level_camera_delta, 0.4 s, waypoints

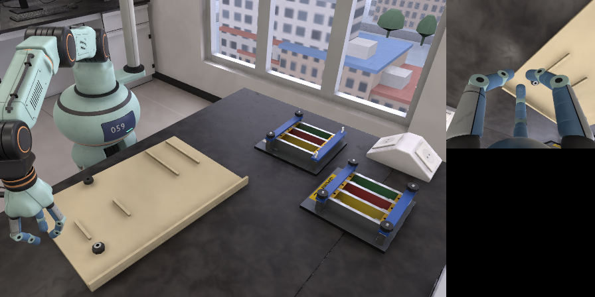R -404 605 524, 0 100 0, 52 0 85, 22, tips 0 -21 147, 16 9 146, -16 9 146. Base. Camera 733, 0 58 82, 100 0 0

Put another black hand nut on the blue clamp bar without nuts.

R518496510500577500509t500496500i505503501m495503501 B500500500
